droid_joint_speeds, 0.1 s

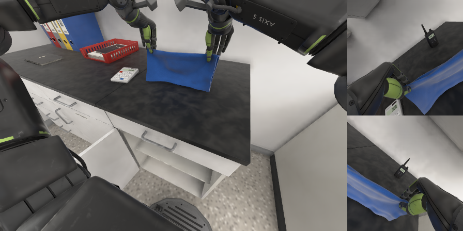R joints 119 -7 -88 56 -107 81 -118, 586 111 1038, 18 2 -98, 98 4 18, 0, tips 15 34 125, 24 49 125, 4 50 126, -12 47 121, -27 83 109. L joints -27 133 36 82 108 -51 25, 578 365 1037, 18 1 -98, -98 -4 -18, 2, tips 16 -35 125, 21 -52 126, 4 -52 126, -12 -47 122, -27 -49 110. Torso joints 223. Camera 96 37 1194, 64 30 -71, 42 -91 0

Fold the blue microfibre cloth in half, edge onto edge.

[0.08, -0.01, 0.04, -0.08, 0.00, -0.02, -0.06, 1.00, 0.000, 0.000, 0.000, 0.000, 0.000, 0.000, 0.000, 0.000, 0.000, 0.000, 0.000, 0.000, 0.000, 0.000, 0.000, 0.02, 0.07, 0.06, -0.13, 0.02, -0.04, -0.08, 1.00, 0.000, 0.000, 0.000, 0.000, 0.000, 0.000, 0.000, 0.000, 0.000, 0.000, 0.000, 0.000, 0.000, 0.000, 0.000, 0.000]
